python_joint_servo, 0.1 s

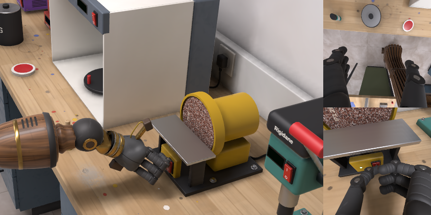R joints 12 37 74 40 -33 86, 688 -550 56, 83 -10 -55, -12 -99 0, 0, tips 0 0 145, 23 11 108, 0 11 108, -23 11 108. L joints -8 142 120 -45 59 -69, 433 370 369, 0 0 -100, 0 -100 0, 126, tips 0 76 145, 23 -74 147, 0 -74 147, -23 -74 147. Torso joints 830. Camera 140 -1450 879, 43 73 -53, 88 -47 6
right.servo_j([0.218, 0.645, 1.296, 0.691, -0.579, 1.495])
right.gripper.move(0.000)
right.move_thumb(0.000, 0.000, 0.145)
right.move_index(0.023, 0.011, 0.108)
right.move_middle(0.000, 0.011, 0.108)
right.move_ring(-0.023, 0.011, 0.108)
left.servo_j([-0.146, 2.480, 2.087, -0.786, 1.034, -1.211])
left.gripper.move(0.126)
left.move_thumb(0.000, 0.076, 0.145)
left.move_index(0.023, -0.074, 0.147)
left.move_middle(0.000, -0.074, 0.147)
left.move_ring(-0.023, -0.074, 0.147)
torso.move(0.830)

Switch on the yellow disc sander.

right.servo_j([0.224, 0.637, 1.299, 0.675, -0.588, 1.498])
right.gripper.move(0.007)
right.move_thumb(0.000, -0.014, 0.151)
right.move_middle(0.000, 0.011, 0.109)
left.servo_j([-0.158, 2.489, 2.077, -0.776, 1.028, -1.220])
